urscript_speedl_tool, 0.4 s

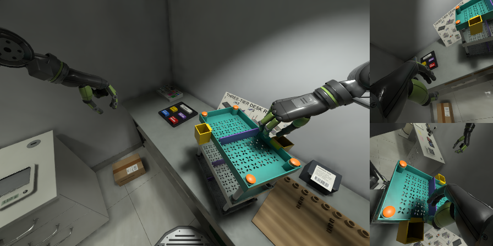R 281 292 266, -2 99 11, -100 -3 8, 27, tips 15 26 124, 24 68 125, 6 68 125, -10 40 66, -21 39 60. L -270 250 347, 0 100 0, -64 0 -77, 26, tips 15 -26 124, 24 -67 125, 6 -67 125, -10 -41 66, -21 -39 59. Base. Head 0 43. Camera 687, 0 68 73, 100 0 0

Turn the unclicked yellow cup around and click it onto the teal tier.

speedl(in_tool([-0.015, 0.053, -0.001, 0.07, -0.02, 0.70]), a=5) # right
rq_move(184) # right
set_thumb([0.000, 0.000, 0.000]) # right
set_index([0.000, 0.000, 0.000]) # right
set_middle([0.000, 0.000, 0.000]) # right
set_ring([0.000, 0.000, 0.000]) # right
set_little([0.000, 0.000, 0.000]) # right
speedl(in_tool([0.000, 0.000, 0.000, 0.00, 0.00, 0.00]), a=5) # left
rq_move(184) # left
set_thumb([0.000, 0.000, 0.000]) # left
set_index([0.000, 0.000, 0.000]) # left
set_middle([0.000, 0.000, 0.000]) # left
set_ring([0.000, 0.000, 0.000]) # left
set_little([0.000, 0.000, 0.000]) # left
set_base([0.000, 0.000, 0.000])
set_head([0.00, 0.00])
